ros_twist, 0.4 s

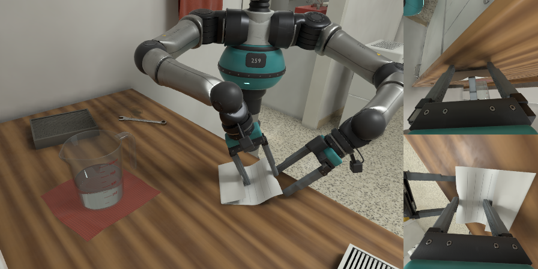R 463 -9 930, -2 43 -90, 3 -90 -43, 60. L 461 50 919, 3 -71 -70, 100 4 0, 80. Camera 1064 -143 1390, -86 -2 -51, -4 100 3

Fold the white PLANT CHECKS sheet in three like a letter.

right_twist: {linear: {x: -0.002, y: 0.001, z: 0.000}, angular: {x: 0.01, y: 0.01, z: 0.00}}
right_gripper: {position: 0.061}
left_twist: {linear: {x: 0.003, y: -0.070, z: 0.003}, angular: {x: 0.00, y: 0.00, z: 0.00}}
left_gripper: {position: 0.080}
